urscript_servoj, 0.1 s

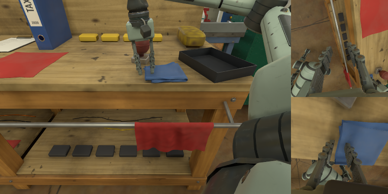R joints 130 67 -118 97 103 -104 71, 488 -418 882, -8 -9 -99, -70 -71 12, 31. L joints 134 26 -117 69 -50 80 -98, 651 103 1048, 25 -24 -94, 66 -67 35, 44. Torso joints 231. Camera 130 -62 1108, 58 -58 -57, -70 -71 0
servoj([2.2647, 1.1774, -2.0657, 1.6932, 1.7961, -1.8103, 1.2375]) # right
rq_move(186) # right
servoj([2.3365, 0.4518, -2.0337, 1.2078, -0.8697, 1.3956, -1.7099]) # left
rq_move(158) # left
set_torso([0.231])

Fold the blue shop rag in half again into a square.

servoj([2.2626, 1.1874, -2.0679, 1.6994, 1.7908, -1.8089, 1.2346]) # right
rq_move(203) # right
servoj([2.3357, 0.4494, -2.0336, 1.2054, -0.8696, 1.3964, -1.7100]) # left
